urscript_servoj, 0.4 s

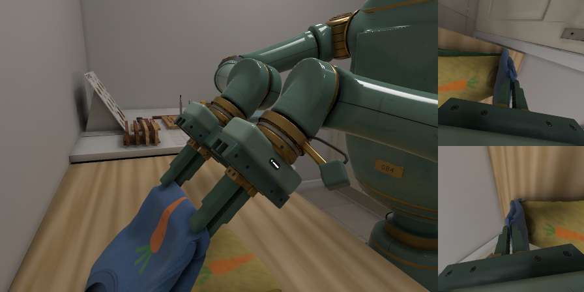R joints 76 23 -84 98 55 -92 15, 599 -64 165, 71 2 -71, -71 -1 -71, 6. L joints 66 22 -71 98 51 -96 7, 599 69 164, 71 -4 -71, 71 0 71, 7. Torso joints 342. Base. Camera 710 334 347, -42 -86 -29, -90 43 2
servoj([1.3320, 0.4028, -1.4656, 1.7033, 0.9621, -1.6121, 0.2637]) # right
rq_move(240) # right
servoj([1.1513, 0.3872, -1.2371, 1.7153, 0.8853, -1.6817, 0.1287]) # left
rq_move(240) # left
set_torso([0.342])
set_base([0.000, 0.000, 0.0000])

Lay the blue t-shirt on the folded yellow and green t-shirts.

servoj([1.2802, 0.4294, -1.5108, 1.8047, 0.9111, -1.6641, 0.3689]) # right
rq_move(238) # right
servoj([1.0886, 0.4190, -1.2780, 1.8128, 0.8350, -1.7203, 0.2148]) # left
rq_move(237) # left
set_base([0.000, 0.000, 0.0001])
